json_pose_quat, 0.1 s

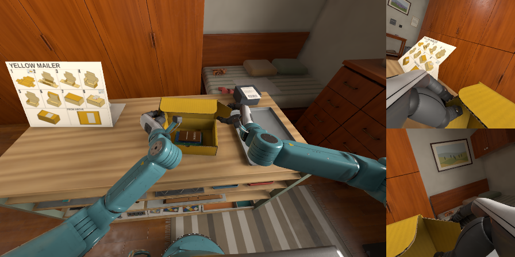R 548 -155 976, 67 57 -47, 71 -68 19, 43, tips 15 18 124, 21 76 125, 4 76 125. L 563 95 970, 87 -27 -40, -35 -93 -14, 0, tips 22 -45 122, 21 -56 127, 5 -55 123. Base. Head -4 48. Camera 157 -5 1332, 67 -5 -74, -7 -100 0
{"right": {"position": [0.548, -0.155, 0.976], "rotation": [0.124, -0.767, -0.383, -0.499], "gripper": 0.043, "thumb": [0.015, 0.018, 0.124], "index": [0.021, 0.076, 0.125], "middle": [0.004, 0.076, 0.125]}, "left": {"position": [0.563, 0.095, 0.970], "rotation": [0.042, 0.816, -0.188, 0.545], "gripper": 0.000, "thumb": [0.022, -0.045, 0.122], "index": [0.021, -0.056, 0.127], "middle": [0.005, -0.055, 0.123]}, "base": [0.000, 0.000, 0.000], "head": [-0.069, 0.840]}

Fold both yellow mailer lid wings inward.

{"right": {"position": [0.548, -0.158, 0.977], "gripper": 0.039, "thumb": [0.015, 0.021, 0.124], "index": [0.021, 0.073, 0.125], "middle": [0.004, 0.073, 0.125]}, "left": {"position": [0.564, 0.094, 0.969], "rotation": [0.043, 0.816, -0.188, 0.544], "thumb": [0.022, -0.070, 0.108], "index": [0.019, -0.030, 0.115], "middle": [0.005, -0.049, 0.121]}}
